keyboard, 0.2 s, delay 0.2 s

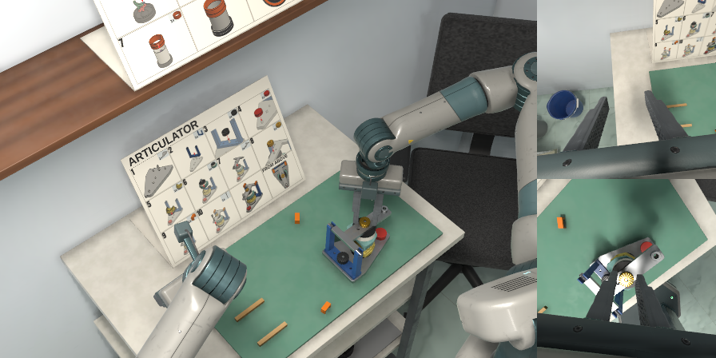R 192 1375 1018, 0 100 0, 99 0 -16, 30. L -190 1179 720, -37 83 42, 75 0 66, 60. Camera 1522, -1 77 64, 100 2 0

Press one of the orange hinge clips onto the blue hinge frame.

R> a10 w8 i2 q7 z4
